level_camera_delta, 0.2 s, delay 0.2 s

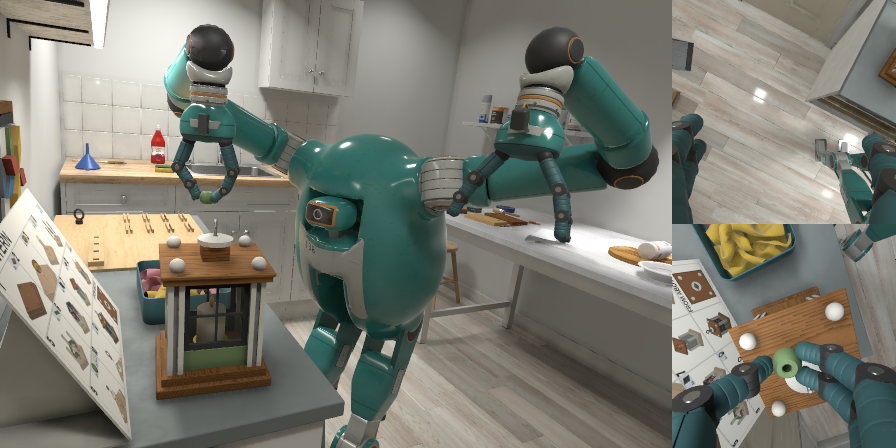R -211 150 775, 0 100 1, 100 0 8, 17, tips 0 -17 145, 12 17 146, -12 17 146. L 247 113 610, -19 95 -23, -78 0 63, 126, tips 0 75 145, 12 -74 147, -12 -74 147. Base. Camera 451, 2 23 97, 100 -10 0

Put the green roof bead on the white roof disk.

R528499455499500500485t500507497i500494498m500495498 L500500500500500500500
